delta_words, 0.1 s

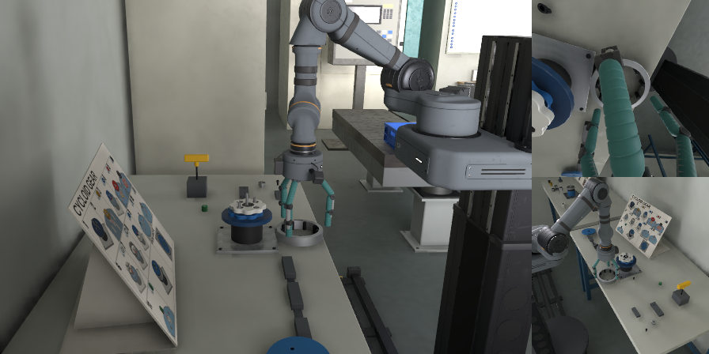R 97 503 1184, 0 100 0, 44 0 90, 128. Base. Camera 532, 0 30 95, 100 -2 0

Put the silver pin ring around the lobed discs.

R left 2 down 2
